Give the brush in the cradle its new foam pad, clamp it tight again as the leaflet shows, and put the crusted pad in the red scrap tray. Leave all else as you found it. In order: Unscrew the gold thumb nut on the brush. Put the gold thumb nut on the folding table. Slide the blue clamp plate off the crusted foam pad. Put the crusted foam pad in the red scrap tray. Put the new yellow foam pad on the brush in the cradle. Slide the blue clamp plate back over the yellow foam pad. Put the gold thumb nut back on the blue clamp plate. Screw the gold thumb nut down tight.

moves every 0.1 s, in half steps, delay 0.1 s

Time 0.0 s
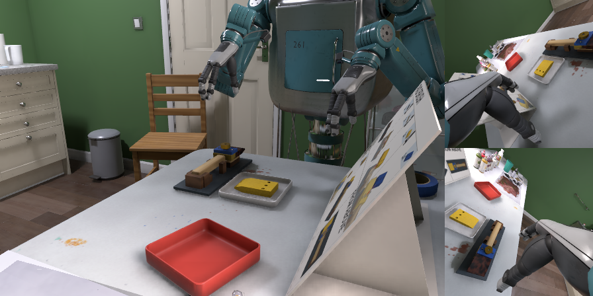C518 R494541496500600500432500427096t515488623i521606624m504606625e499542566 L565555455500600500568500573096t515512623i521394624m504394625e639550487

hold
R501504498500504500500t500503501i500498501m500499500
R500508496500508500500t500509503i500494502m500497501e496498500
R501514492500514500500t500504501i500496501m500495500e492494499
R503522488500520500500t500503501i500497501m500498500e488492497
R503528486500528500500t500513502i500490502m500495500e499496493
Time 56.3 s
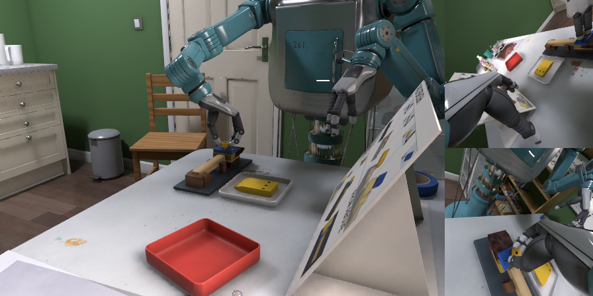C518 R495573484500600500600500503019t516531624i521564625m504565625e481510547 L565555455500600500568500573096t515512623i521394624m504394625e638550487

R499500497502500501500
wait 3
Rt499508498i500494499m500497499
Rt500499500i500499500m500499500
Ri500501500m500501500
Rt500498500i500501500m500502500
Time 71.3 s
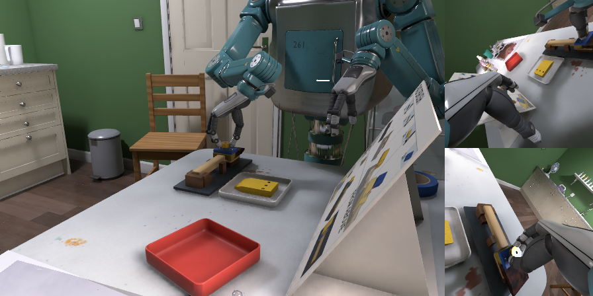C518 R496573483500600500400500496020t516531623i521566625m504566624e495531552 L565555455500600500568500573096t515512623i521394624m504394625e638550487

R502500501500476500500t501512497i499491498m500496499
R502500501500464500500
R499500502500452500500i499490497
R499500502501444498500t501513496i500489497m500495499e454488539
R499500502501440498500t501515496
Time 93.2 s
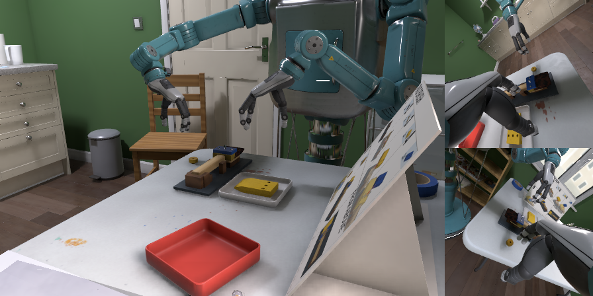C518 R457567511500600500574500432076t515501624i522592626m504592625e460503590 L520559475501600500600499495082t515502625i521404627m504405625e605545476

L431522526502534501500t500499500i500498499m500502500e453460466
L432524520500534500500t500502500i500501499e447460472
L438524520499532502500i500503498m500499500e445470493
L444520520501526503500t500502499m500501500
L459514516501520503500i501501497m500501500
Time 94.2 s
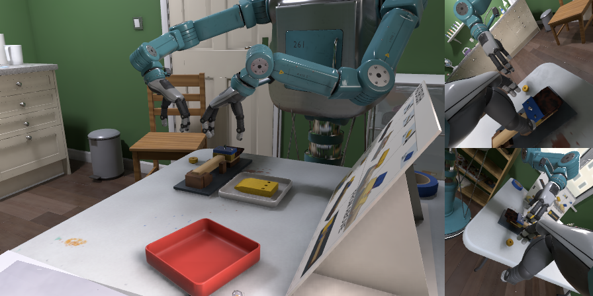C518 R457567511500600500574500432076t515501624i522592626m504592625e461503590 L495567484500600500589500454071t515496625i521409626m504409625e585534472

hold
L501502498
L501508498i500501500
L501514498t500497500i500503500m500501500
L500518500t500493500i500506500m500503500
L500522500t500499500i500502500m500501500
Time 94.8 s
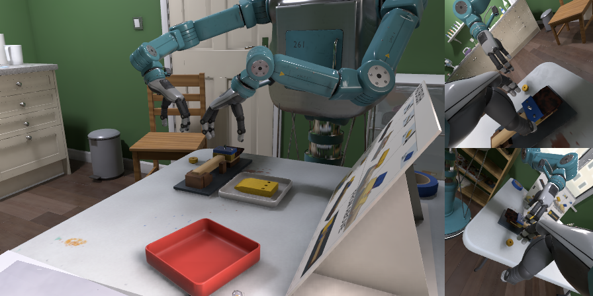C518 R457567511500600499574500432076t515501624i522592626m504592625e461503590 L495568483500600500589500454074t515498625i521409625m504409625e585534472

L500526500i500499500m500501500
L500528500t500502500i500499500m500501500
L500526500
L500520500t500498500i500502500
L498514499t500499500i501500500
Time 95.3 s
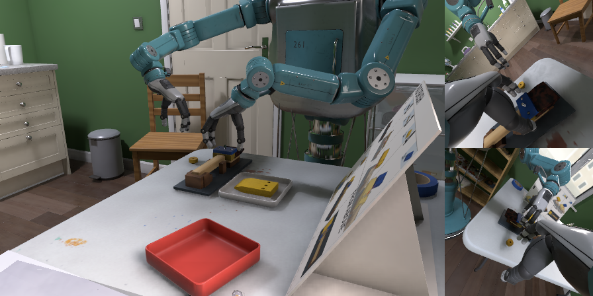C518 R457567511500600500574500432076t515501624i522592626m504592625e461503590 L495575483500600500589500454069t515495625i521411625m504411625e586536474

L500510500
Li500499500
hold
hold
Lt500495500i500507500m500506500
Lt500490500i500512500m500511500
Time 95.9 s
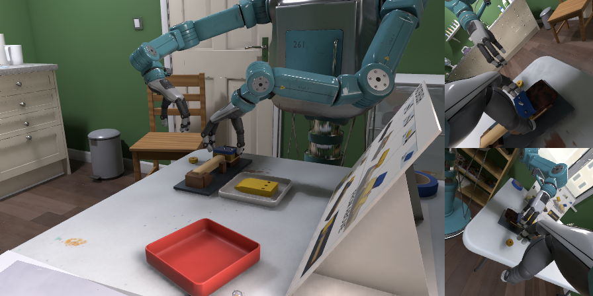C518 R457567511500600499574500432076t515501624i522592626m504592625e461503590 L495578483500600500589500454068t515494625i521412625m504411625e586536474

Lt500489500m500511500
Lt500497500i500502500m500501500
Lt500495500i500502500m500499500
Lt501490499i500505500m500500499
Lm500502499
Lt501488498i500510499m500505499
Lm500506500
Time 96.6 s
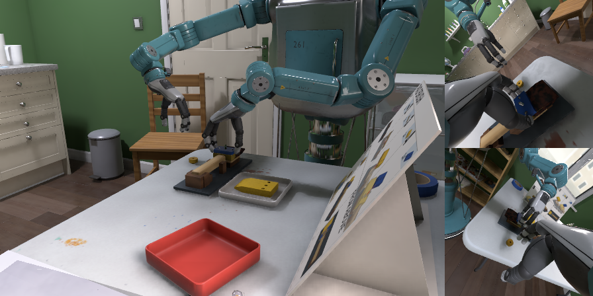C518 R457567511500600499574500432076t515501624i522592626m504592625e461503590 L495578483500600500589500454052t515486625i521419626m504418625e586536474

Lt500489499
hold
hold
hold
L500498500
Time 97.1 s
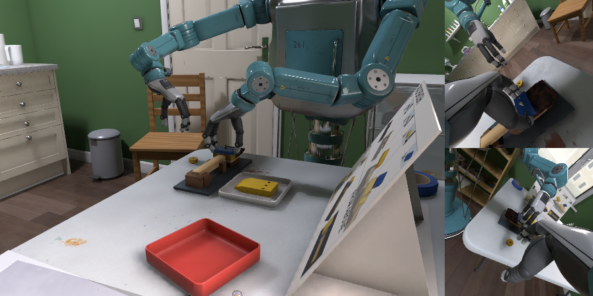C518 R457567511500600499574500432076t515501624i522592626m504592625e461503590 L495577483500600500589500454051t515487624i521421625m504420626e586536474

L500496500
L500494500
L500494500
L500494500
L500494500
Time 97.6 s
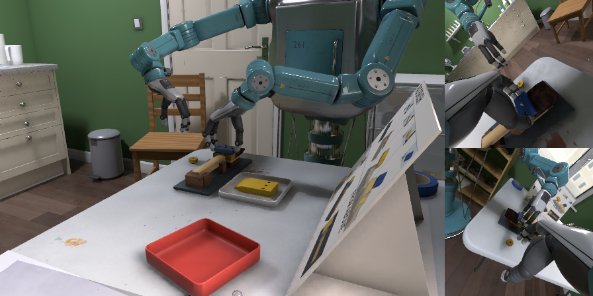C518 R457567511500600499574500432076t515501624i522592626m504592625e461503590 L495576483500600500589500454051t515487624i521421625m504420626e586536474

L500494500
L500494500
hold
Lt502487499m500503499
hold
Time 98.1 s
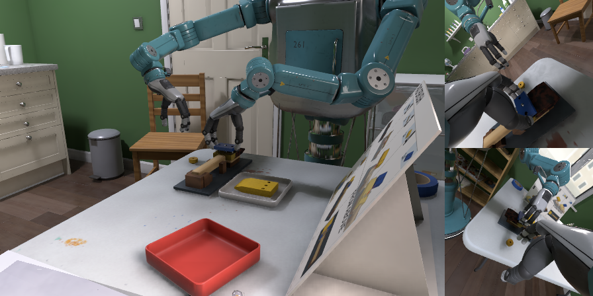C518 R457567511500600499574500432076t515501624i522592626m504592625e461503590 L495575483500600500589500454051t515487624i521421625m504420626e586536474

hold
L500498500
L500496500
L500494500
L500492500
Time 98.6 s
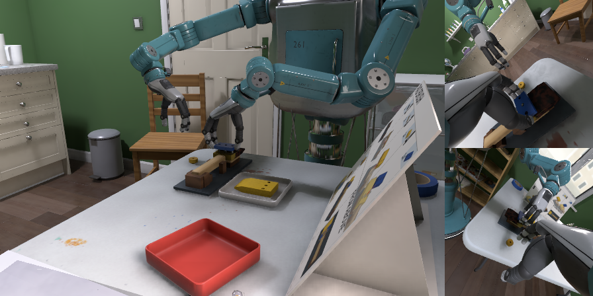C518 R457567511500600499574500432076t515501624i522592626m504592625e461503590 L495575483500600500589500454051t516487625i521421625m504420625e586535474

L500490500
L500488500
L500488500
L500490500
L500494500
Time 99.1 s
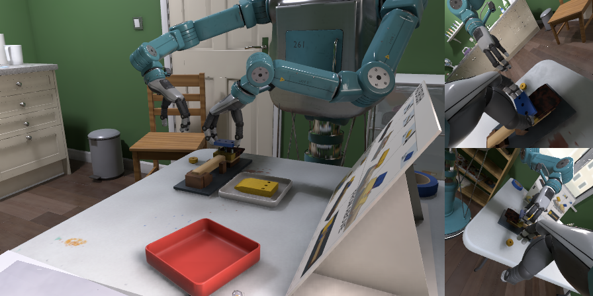C518 R457567511500600499574500432076t515501624i522592626m504592625e461503590 L495572483500600500589500454051t516487625i521421625m504420625e586535473

L499494497
L497492497
L498490495
L497490492t500487498
L493490486
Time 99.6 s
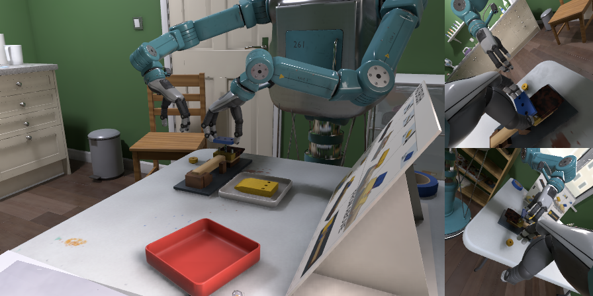C518 R457567511500600499574500432076t515501624i522592626m504592625e461503590 L495570483500600500589500454051t516487625i521421625m504420625e585534473

L489496480
L485500472
L484504470
L483504467
L483504467
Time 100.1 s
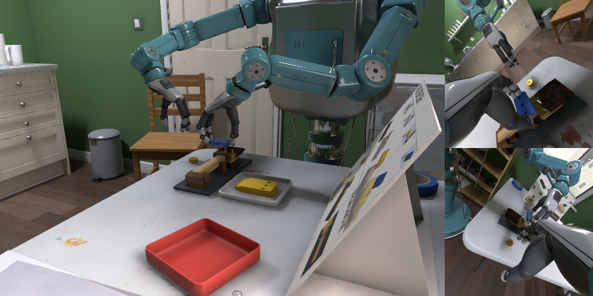C518 R457567511500600500574500432076t515501624i522592626m504592625e461503590 L492570476500600500589500454051t515487624i521421625m504420625e582531471

L485504468
L487506473
L488508478
L488518482
L491528485
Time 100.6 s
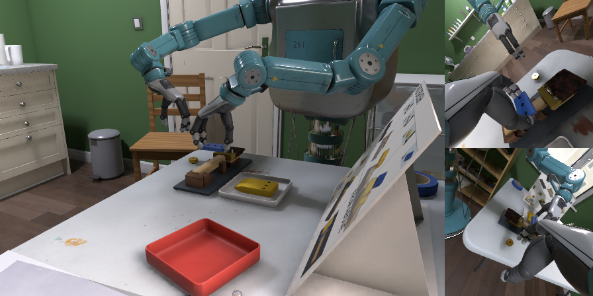C518 R457567511500600500574500432076t515501624i522592626m504592625e461503590 L488571469500600500589500454051t515487624i521421625m504420625e578526471

L495530491
L496524498
L500520500
L500514500
L500508500
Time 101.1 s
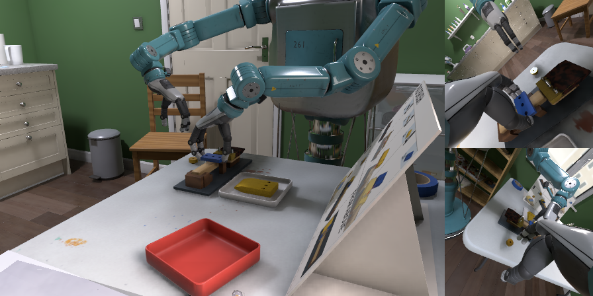C518 R457567511500600499574500432076t515501624i522592626m504592625e461503590 L487578468500600500589500454051t515487624i521421625m504420625e575526472

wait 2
Lt500494500i499504500m500502500
Lt500499500i500499500m500500501
Lt500501500m500499500
Lt500501500i500498500m500498500
Lt500502500i500498500m500497499
Lt500503500i500497500m500497500
Lt500507500i500492500m500493500
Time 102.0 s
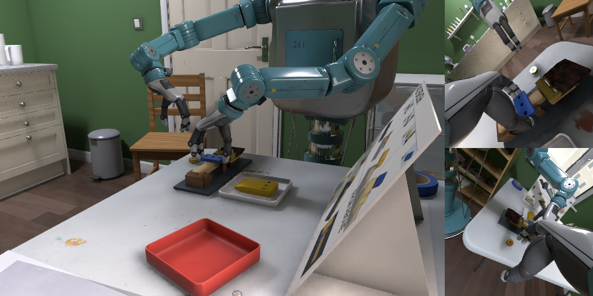C518 R457567511500600500574500432076t515501624i522592626m504592625e461503590 L487578468500600500589500454055t515489624i521419625m504418625e575526473

hold
hold
Lm500498500
L500494500i500499500m500498500
L501482498
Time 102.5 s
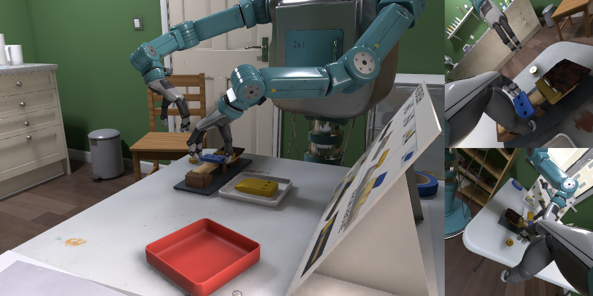C518 R457567511500600499574500432076t515501624i522592626m504592625e461503590 L487578468500600500589500454069t515496624i521411625m504411625e575526473

L501470498t500502500i500498500m500498500
L501462498500498500500
L509460493500492500500
L524464484500480500500
L543474470500472500500
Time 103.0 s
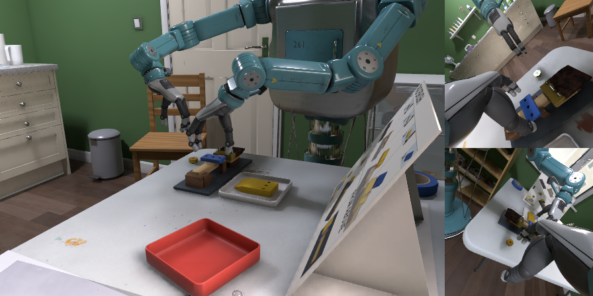C518 R457567511500600499574500432076t515501624i522592626m504592625e461503590 L488571467500600500590500456073t515498624i521409625m504409625e577526470

L558480459500470500500
L561488456500468500500
L556494458501468498500
L547498463501468498500
L543500468500468500500
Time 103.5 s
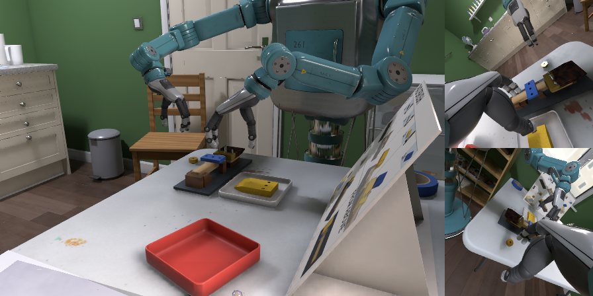C518 R458567511500600499574500432076t515501624i522592626m504592625e461503590 L501566457500600500598500482073t515498624i521409625m504409625e593532465

L542502472500466500500
L540502471500466500500
L537502472500466500500
L534504475500466500500
L530508480500468500500
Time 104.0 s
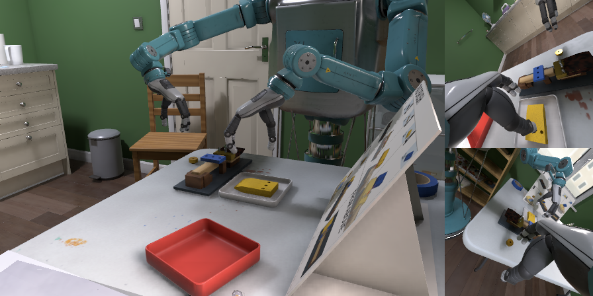C518 R457567511500600499574500432076t515501624i522592626m504592625e461503590 L512566449500600500599500513074t515498624i521409625m504409625e604537465

L527510481500470500500
L521508485500476500500
L513506488501484498500
L507504494501490498500
hold
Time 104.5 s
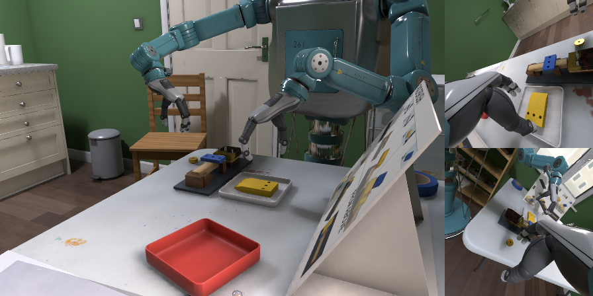C518 R458567511500600499574500432076t515501624i522592626m504592625e461503590 L518568445500600500593500536074t515498624i521409625m504409625e609540467

L502500501
hold
hold
R506500496
R515500491501498498500
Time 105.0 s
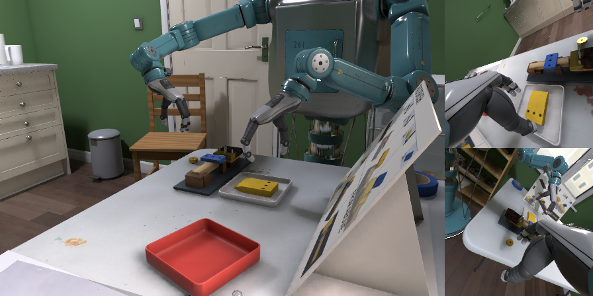C518 R458567511500600499573500432076t515501624i522592626m504592625e461503590 L519568445500600500593500538073t515498624i521409625m504409625e609540467

R526500485503494499500
R535498478502492501500t500501500e499496480
R544498472499490502500e500496478
R549500470500490500500e504500476
R551500471500490500500
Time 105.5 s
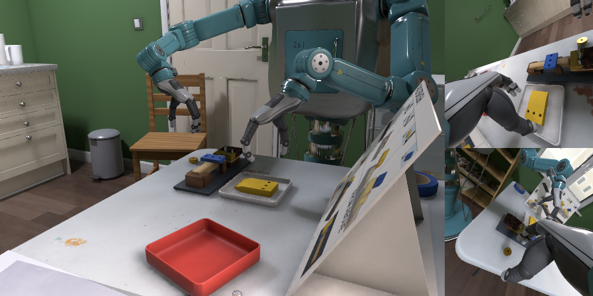C518 R466567506500600500578500437076t515501624i522592626m504592625e461503586 L519568445500600500593500538073t515498624i521409625m504409625e609540467

R551500469500490500500i500499500m500499500
R551498469498490499500
R550498468498490499500
R549500470500488500500
R549502470500488500500
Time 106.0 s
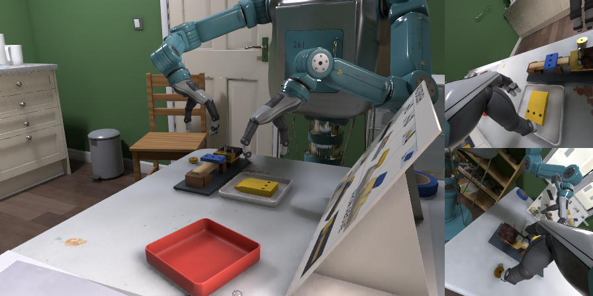C518 R479567498500600500583500444075t515502624i522591626m504592625e463505578 L519568445500600500593500538073t515498624i521409625m504409625e609540467

R549502470500490500500e511500463
R551502471500492500500t501501500i500501500
R552506467500492500500i500499500m500499500
R554516468500492500500t500502500
R540526475t500505501i499498500m500498500
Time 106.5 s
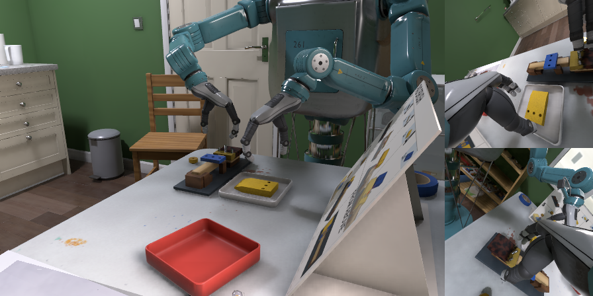C518 R491567491500600500587500451074t515502624i522592626m504591625e466506569 L519568445500600500593500538074t515498624i521409625m504409625e609540467

R523534486500496500500t500502500
R509542493i500499500
R503546499t500499500
R502538501
R500528500
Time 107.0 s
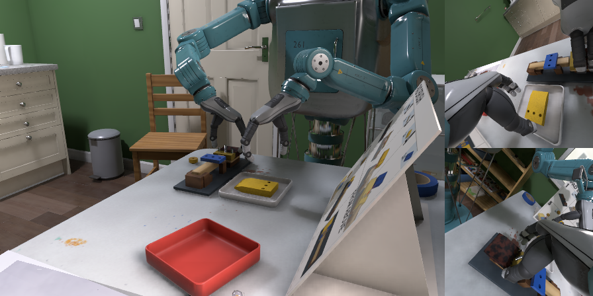C518 R497577487500600501589500454070t515505624i521590626m504590625e471511563 L519568445500600500593500538073t515498624i521409625m504409625e609540467

R500516500
hold
hold
hold
Rt500504500i500495500m500494500
Rt500510500i500490500m500489500
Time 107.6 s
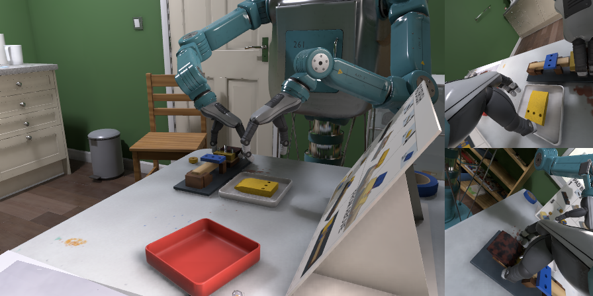C518 R497580487500600500589500454070t515504625i521589626m504589625e472513563 L519568445500600500593500538073t515498624i521409625m504409625e609540467

Rt500511500i500489500m500488500
Rt500510500i500490500m500495500
Rt500498500i500495500m500500499
Rt500503500i500498500m500499500
Rt501509499i499496499m500496499
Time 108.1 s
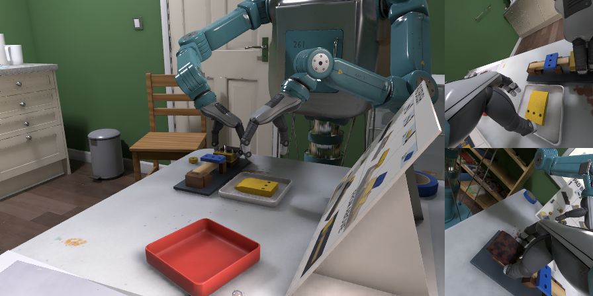C518 R497580487500600500589500454054t515510625i521579626m504580625e472513563 L519568445500600500593500538073t515498624i521409625m504409625e609540467

Rt501515499i499494499m500495500
Rm500496499
Rt501514498i500491499m500494499
hold
hold
R498498499t500513498
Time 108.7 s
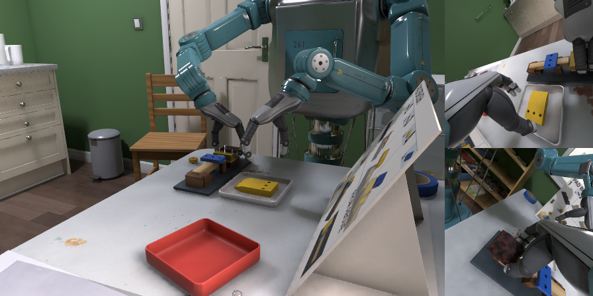C518 R497580487500600500589500454051t516513624i521579625m504579625e472513563 L519568445500600500593500538073t515498624i521409625m504409625e609540467

hold
R498496499
R500494500
R500494500
R500494500
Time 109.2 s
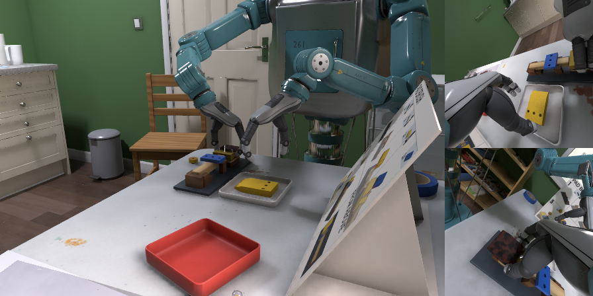C518 R497580487500600500589500454051t515513624i521579625m504579625e472513563 L519568445500600500593500538073t515498624i521409625m504409625e609540467

R500494500e496490500
R500492500
hold
R501496498
hold
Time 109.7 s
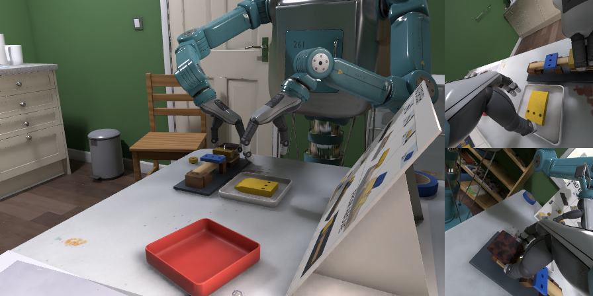C518 R497578487500600500589501454051t515513624i521579625m504579625e471511563 L519568445500600500593500538074t515498624i521409625m504409625e609540467

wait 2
R500498500t500518498i500489499m500493499
R499496502t500519497i500488498m500492498
R497492501
R498488499
R500486500
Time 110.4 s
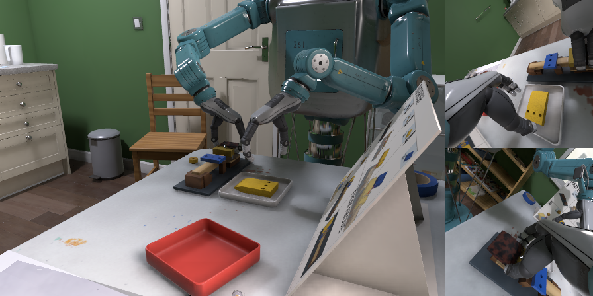C518 R497577487500600500589500454051t515513624i521578625m504579625e470511563 L519568445500600500593500538073t515498624i521409625m504409625e609540467

R500486500
R498486499
R501484498
R501484498
R500486500
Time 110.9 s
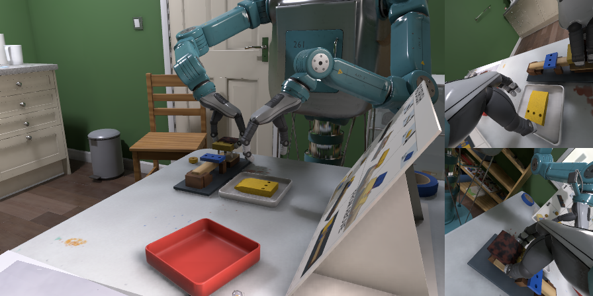C518 R497573487500600500589500454051t515512624i522578625m504578625e470509563 L519568445500600500593500538073t515498624i521409625m504409625e609540467

R500486500
R500486500
R500490500
R499492502t502520498m500493499
R494488504
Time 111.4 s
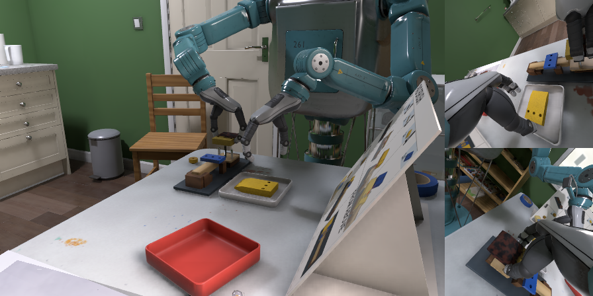C518 R497570487500600500589500454051t515512624i522578625m504578625e469507564 L519568445500600500593500538073t515498624i521409625m504409625e609540467

R485482509
R475482518500504500500
R468484526501506498500
R457490532501510498500
R450496538500514500500e480488548
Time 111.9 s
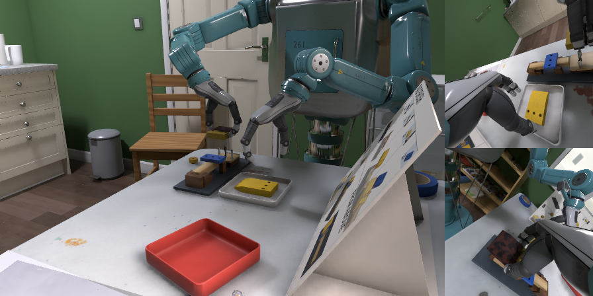C518 R492566490500600500588500452051t515513625i522578625m504579625e466505568 L519568445500600500593500538073t515498624i521409625m504409625e609540467

R445500540500516500500e481488553
R444500542500516500500e483490553
R444500542500516500500
R443498544500516500500
R441498545500516500500
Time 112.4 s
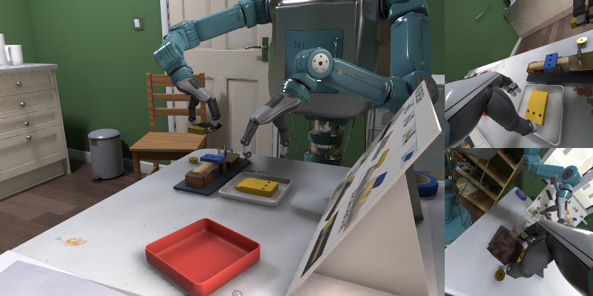C518 R478565501500600500580500440051t515513625i522578625m504579625e461503581 L519568445500600500593500538073t515498624i521409625m504409625e609540467

R438498546500516500500
R437498548500516500500
R436498552502516501500
R434498555502516501500e498488547
R434500555500516500500e499484545
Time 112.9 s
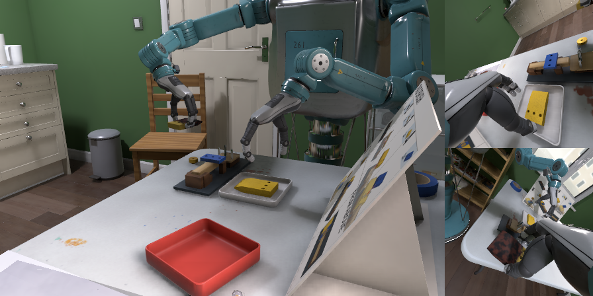C518 R464565512500600500572500430051t515513625i522578625m504579625e460502595 L519568445500600500593500538073t515498624i521409625m504409625e609540467

R440500551500514500500
R448500543500512500500
R459502533500510500500
R469502524
R483502515502504501500
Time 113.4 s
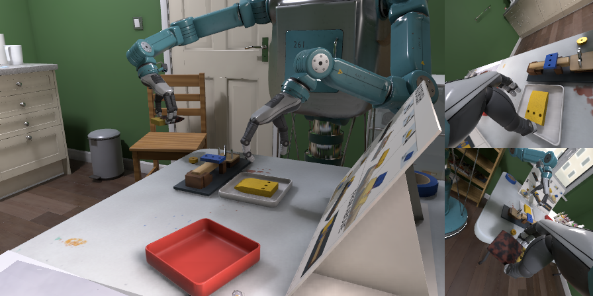C518 R449565524500600500562500422051t515513625i522578625m504579625e460499604 L519568445500600500593500538073t515498624i521409625m504409625e609540467

hold
hold
hold
L498500499500496500500
L498502499500490500500
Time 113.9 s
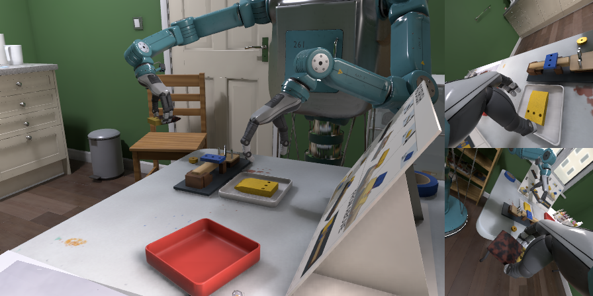C518 R445565527500600500560500420051t515513625i522578625m504579625e460499604 L519568445500600500593500538073t515498624i521409625m504409625e609540467

L496502498500482500500
L497504497500478500500
L497508497498474499500
L495512496498470499500
L495514496500468500500
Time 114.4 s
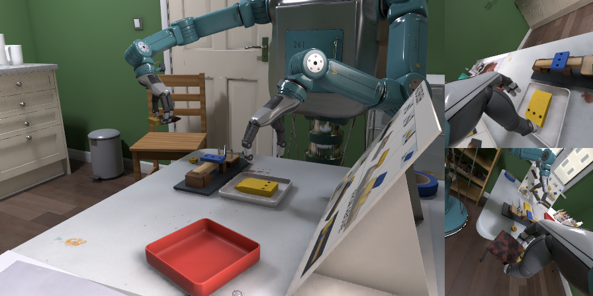C518 R446565527500600500560500420051t515513625i522578625m504579625e460499604 L518569444500600500584500554074t515498624i521409625m504409625e607542470

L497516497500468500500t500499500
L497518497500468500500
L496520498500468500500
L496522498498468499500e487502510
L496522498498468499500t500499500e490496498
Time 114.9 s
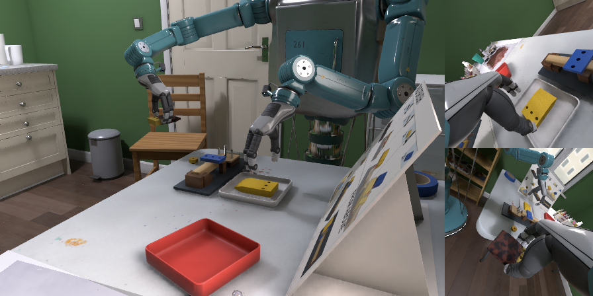C518 R445565527500600500560500420051t515513625i522578625m504579625e460499604 L517574443500600501565500576073t515497624i521409625m504409625e602544476

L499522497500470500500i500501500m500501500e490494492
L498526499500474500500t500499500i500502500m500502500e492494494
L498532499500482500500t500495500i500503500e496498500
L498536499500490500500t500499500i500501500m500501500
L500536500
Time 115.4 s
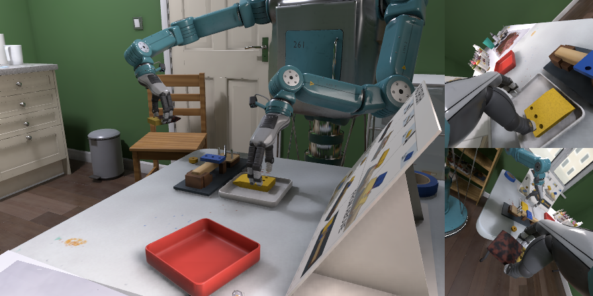C518 R445565527500600500560500420051t515513625i522578625m504579625e460499604 L516581443500600500546500589068t515494624i521411625m504411625e600543475

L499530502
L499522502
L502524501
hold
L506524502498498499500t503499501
